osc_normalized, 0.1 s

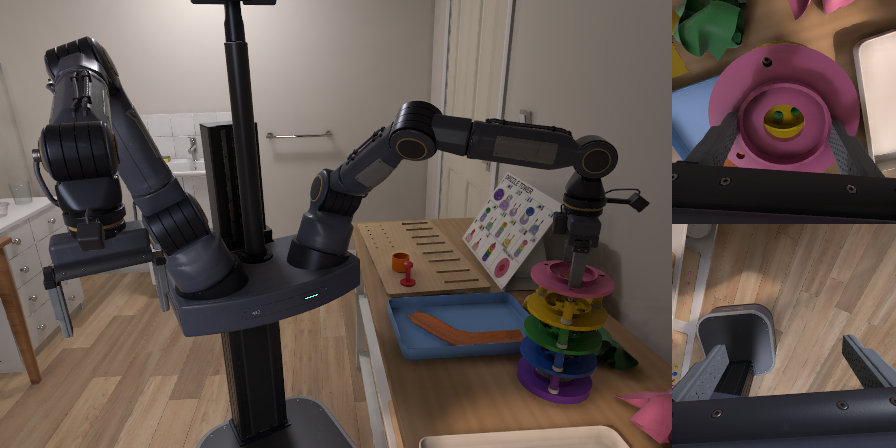R 411 -344 1098, 0 0 -100, 0 -100 0, 110. L 573 434 1024, -1 0 -100, 65 -76 -1, 84. Base. Camera 1019 -336 1410, -82 46 -34, 50 87 -3

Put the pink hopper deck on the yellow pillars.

[0.000, 0.000, 0.000, 0.000, 0.000, 0.000, -1.00, 0.000, 0.000, 0.000, 0.000, 0.000, 0.000, -0.34, 0.000, 0.000, 0.000]
